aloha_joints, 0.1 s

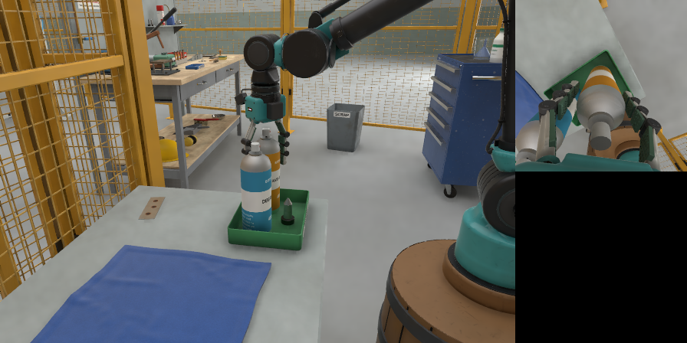R joints -33 9 119 0 90 33, 643 238 931, 0 0 -100, 0 -100 0, 82. Camera -43 709 1252, 78 -50 -38, -55 -83 -2
[-0.573, 0.156, 2.079, -0.003, 1.571, 0.573, 0.71]

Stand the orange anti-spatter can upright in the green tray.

[-0.572, 0.157, 2.079, -0.002, 1.571, 0.572, 0.87]
